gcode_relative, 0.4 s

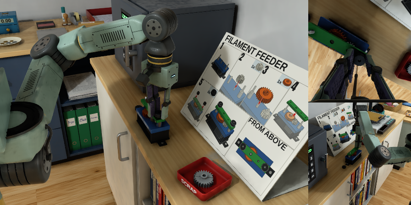R 584 118 961, 0 1 -100, 56 -83 -1, 23. Base. Camera 340 -564 1405, 27 82 -50, 95 -32 0

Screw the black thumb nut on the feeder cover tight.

G91 G1 X0.0 Y0.0 Z0.0 A0.3 B0.2 C-13.3 S0.0
